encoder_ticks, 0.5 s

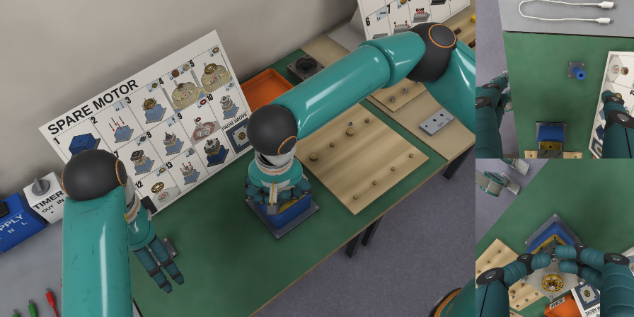R joints 134 42 -80 89 106 -96 40, 498 -3 130, 4 -7 -100, 80 60 -1, 6, tips 0 -13 130, 12 8 129, -12 12 132. L joints 132 64 -82 73 -73 101 25, 596 225 172, -1 0 -100, 97 -25 -1, 126, tips 0 76 146, 12 -74 147, -12 -74 147. Torso joints 356. Base. Camera 277 262 778, 44 -36 -82, -75 -65 -11
3578,2522,1143,3064,3251,958,2508,6,0,-13,130,12,8,129,-12,12,132,3547,2775,1117,2884,1214,3197,2335,126,0,76,146,12,-74,147,-12,-74,147,356,0,0,2048

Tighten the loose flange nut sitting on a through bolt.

3538,2518,1204,3082,3206,907,1800,9,0,-14,130,12,12,131,-12,13,131,3547,2775,1117,2884,1214,3197,2335,126,0,76,146,12,-74,147,-12,-74,147,356,0,0,2048
